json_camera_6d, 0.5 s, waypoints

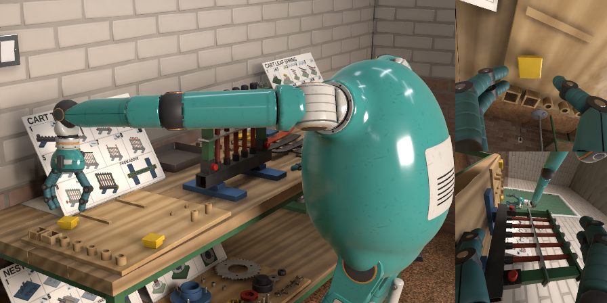R 235 -16 2076, -75 -3 -66, 28 -92 -28, 126, tips 0 -75 146, 12 74 147, -12 74 147. L -411 136 1696, -3 99 15, 96 7 -27, 61, tips 0 39 145, 12 -39 146, -12 -39 147. Base. Camera 1523, -1 -96 -28
{"right": {"position": [0.235, -0.016, 2.076], "rotation": [0.596, 0.393, -0.700, 0.276, -0.919, -0.281], "gripper": 0.126, "thumb": [0.000, -0.075, 0.146], "index": [0.012, 0.074, 0.147], "middle": [-0.012, 0.074, 0.147]}, "left": {"position": [-0.411, 0.136, 1.696], "rotation": [0.280, -0.133, 0.951, 0.959, 0.072, -0.273], "gripper": 0.061, "thumb": [0.000, 0.039, 0.145], "index": [0.012, -0.039, 0.146], "middle": [-0.012, -0.039, 0.147]}, "base": [0.000, 0.000, 0.000]}

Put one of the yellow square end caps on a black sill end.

{"right": {"position": [0.235, -0.016, 2.076], "rotation": [0.597, 0.393, -0.700, 0.276, -0.919, -0.281], "gripper": 0.126, "thumb": [0.000, -0.075, 0.146], "index": [0.012, 0.074, 0.147], "middle": [-0.012, 0.074, 0.147]}, "left": {"position": [-0.413, 0.161, 1.699], "rotation": [0.261, -0.130, 0.957, 0.965, 0.068, -0.254], "gripper": 0.058, "thumb": [0.000, 0.038, 0.145], "index": [0.012, -0.037, 0.146], "middle": [-0.012, -0.037, 0.147]}, "base": [0.000, 0.000, 0.000]}
